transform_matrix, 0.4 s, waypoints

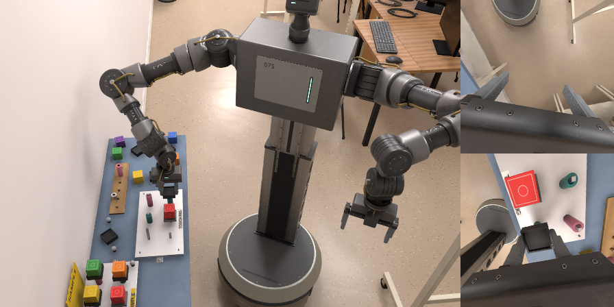R 343 -362 89, 0 1 -100, 46 -89 -1, 47. L 464 351 371, 0 0 -100, 0 100 0, 110. Base. Camera 1271 253 1359, -67 -26 -70, -38 93 2
right matrix: 0.887 0.462 -0.001 0.343 0.462 -0.887 0.006 -0.362 0.002 -0.006 -1.000 0.089; gripper: 0.047
left matrix: -1.000 0.000 0.000 0.464 0.000 1.000 0.000 0.351 0.000 0.000 -1.000 0.371; gripper: 0.110
base: 0.000 0.000 0.000

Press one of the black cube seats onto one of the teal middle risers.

right matrix: 0.889 0.457 0.000 0.343 0.457 -0.889 0.006 -0.362 0.003 -0.005 -1.000 0.087; gripper: 0.037
left matrix: -1.000 0.000 0.000 0.465 0.000 1.000 0.000 0.352 0.000 0.000 -1.000 0.371
base: 0.000 0.000 0.001
